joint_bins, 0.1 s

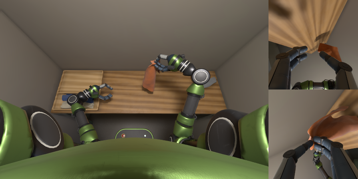R joints 16 -8 132 76 -67 131, 500 -130 377, 48 62 -62, -47 -42 -78, 0, tips 0 -8 145, 12 8 146, -12 9 146. L joints 33 -14 96 89 -81 120, 418 176 140, 20 -82 -54, 79 -19 58, 32, tips 0 25 145, 12 -24 147, -12 -24 147. Torso joints 795. Base. Head 0 66. Camera 92 0 918, 41 0 -91, 0 -100 0

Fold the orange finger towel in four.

128 128 128 128 128 128 0 128 128 128 128 128 128 128 128 128 128 128 128 128 128 128 66 128 128 128 128 128 128 128 128 128 128 128 128 128 128 128
